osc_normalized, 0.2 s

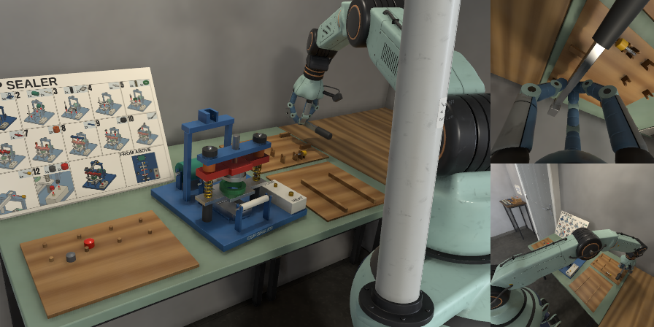R 640 -325 94, 20 -2 -98, 5 100 -1, 6, tips 0 -17 147, 7 5 143, -5 5 145. Base. Camera -324 650 571, 71 -57 -43, -60 -80 7

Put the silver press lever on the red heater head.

[-0.059, 0.045, 0.134, 0.000, -0.003, 0.007, 1.00, 0.000, 0.000, 0.000, 0.000, 0.000, 0.000, -0.007, -0.001, 0.006, 0.000, 0.000, 0.000]
